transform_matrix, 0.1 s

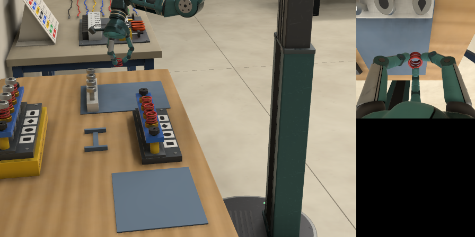R 530 -89 960, 1 0 -100, -36 -93 0, 29, tips 0 -23 151, 19 11 151, -20 11 151. Base. Camera 270 2016 1627, 1 -92 -40, -100 -1 -1
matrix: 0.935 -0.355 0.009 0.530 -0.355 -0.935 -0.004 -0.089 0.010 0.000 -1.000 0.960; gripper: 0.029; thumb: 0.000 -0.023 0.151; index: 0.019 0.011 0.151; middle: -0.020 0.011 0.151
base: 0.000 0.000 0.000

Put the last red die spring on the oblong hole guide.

matrix: 0.935 -0.354 0.002 0.516 -0.354 -0.935 -0.002 -0.049 0.002 0.001 -1.000 0.993; gripper: 0.014; thumb: 0.000 -0.017 0.149; index: 0.011 0.006 0.148; middle: -0.013 0.008 0.148
